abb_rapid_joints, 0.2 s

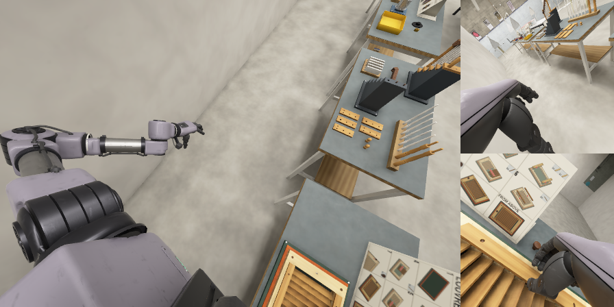R joints -41 33 86 -16 -49 113, 143 -580 58, 0 0 -100, 18 -98 0, 22, tips 15 29 124, 22 66 125, 5 65 125, -11 40 66, -27 37 59. L joints -44 71 122 14 -35 59, 361 437 260, 0 0 -100, -100 0 0, 96, tips 15 12 123, 26 -105 124, 5 -106 125, -16 -106 122, -40 -102 103. Torso joints 743. Base. Camera 204 40 954, 30 27 -92, 67 -74 0
T_ROB_R: MoveAbsJ [-41.2,33.2,86.3,-16.0,-48.9,112.6], vmax, fine, tool0;
T_ROB_R: g_MoveTo 22.1;
T_ROB_R: Set_thumb [15.0,28.6,124.4];
T_ROB_R: Set_index [22.2,66.0,125.0];
T_ROB_R: Set_middle [5.0,65.5,125.0];
T_ROB_R: Set_ring [-11.3,40.3,66.0];
T_ROB_R: Set_little [-27.0,37.5,59.4];
T_ROB_L: MoveAbsJ [-44.3,71.0,121.5,14.4,-35.2,58.9], vmax, fine, tool0;
T_ROB_L: g_MoveTo 96.0;
T_ROB_L: Set_thumb [15.0,12.0,123.1];
T_ROB_L: Set_index [25.9,-105.4,124.4];
T_ROB_L: Set_middle [5.0,-106.2,125.3];
T_ROB_L: Set_ring [-16.1,-106.3,121.7];
T_ROB_L: Set_little [-39.7,-102.0,103.2];
Set_torso [742.8];
Set_base [0.0,0.0,0.0];

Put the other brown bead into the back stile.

T_ROB_R: g_MoveTo 15.2;
T_ROB_R: Set_thumb [15.0,32.6,124.4];
T_ROB_R: Set_index [22.2,62.0,125.0];
T_ROB_R: Set_middle [5.0,61.5,125.0];
T_ROB_R: Set_ring [-11.4,40.4,65.5];
T_ROB_R: Set_little [-27.4,37.4,58.8];
